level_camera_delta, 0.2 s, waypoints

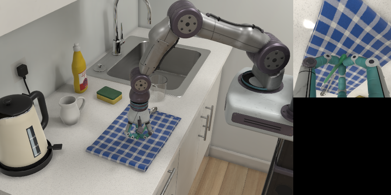R -20 738 878, -3 100 0, -90 -3 43, 6, tips 0 -13 111, 8 5 109, -7 4 110. Camera 781, 1 55 84, 100 -1 0

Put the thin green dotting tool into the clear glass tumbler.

R503459526498516512494t500507496i495497496m506497496
